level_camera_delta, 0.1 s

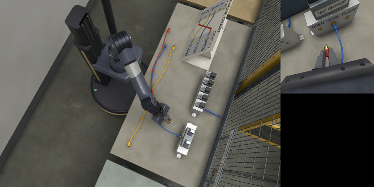R 131 1356 226, 52 80 -29, -49 0 -87, 13. Base. Camera 2292, -2 96 28, 100 3 0

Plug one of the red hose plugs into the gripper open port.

R527504487500490500487 B500500500
